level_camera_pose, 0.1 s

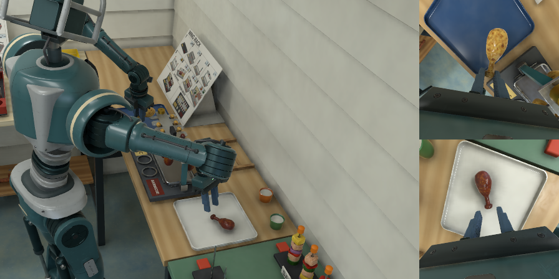R 110 1148 1315, 20 97 -17, -61 -1 -79, 34. L -176 1107 1755, 1 99 17, 82 9 -57, 20. Base. Camera 1209, 5 56 83, 100 -9 0
R527787579520597483439499421034 L456777689501599517582509443020 B500500500

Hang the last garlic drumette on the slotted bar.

L451773674501600509560506420017
